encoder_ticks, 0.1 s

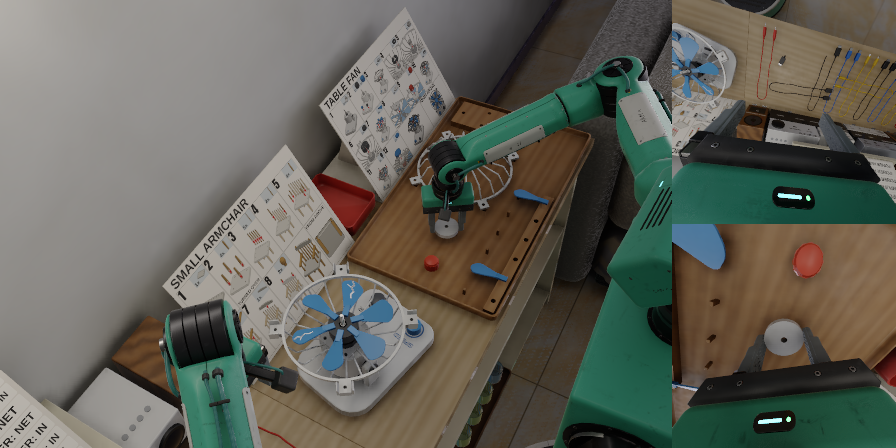R joints 77 65 -98 105 -100 73 -77, 529 -382 39, 0 0 -100, 87 49 0, 54. L joints 106 56 -75 100 105 -116 49, 537 334 429, 0 0 -100, 0 100 0, 110. Torso joints 603. Base. Camera 140 598 1322, 37 -53 -76, -87 -47 -10
2929,2790,938,3248,905,2879,1172,54,3254,2684,1194,3187,3242,733,2603,110,603,0,0,2048

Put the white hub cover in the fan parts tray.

2914,2785,933,3240,894,2862,1173,44,3253,2685,1193,3187,3242,733,2603,110,603,0,0,2048
